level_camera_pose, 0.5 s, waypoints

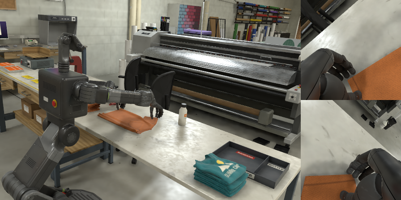R 78 758 1911, 0 100 -1, 66 0 75, 35, tips 15 22 125, 21 72 125, 4 72 125, -12 72 122, -27 74 109. L -200 756 2058, 0 100 0, -66 0 -75, 34, tips 15 -22 125, 21 -71 125, 4 -72 125, -12 -72 122, -28 -74 109. Base. Camera 778, 2 31 95, 100 -6 0
R519690728500600499566500575035t500500500i500500500m500500500r500500500l500500500 L450689765500600500434500425034t500500500i500500500m500500500r500500500l500500500 B500500500

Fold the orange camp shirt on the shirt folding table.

R519692728 L450691765500600500434500425034
